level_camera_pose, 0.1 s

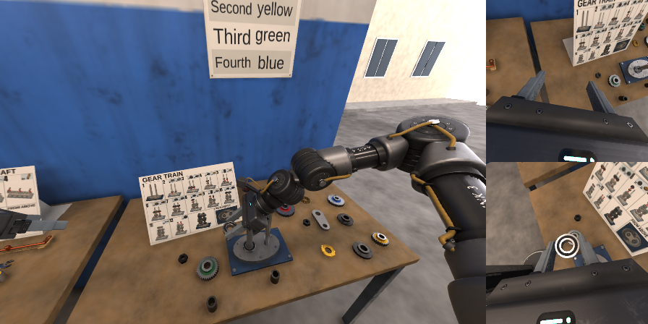R -38 411 324, -71 71 -1, -2 0 100, 43. L -495 335 278, 14 77 63, 98 0 -21, 80. Base. Head -11 30. Camera 1450, 0 50 87, 100 0 0
R491603331429571499498500600043 L376584320514577563598500479080 B500500500 E500500

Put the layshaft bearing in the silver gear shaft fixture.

R500594337429571499498500600025
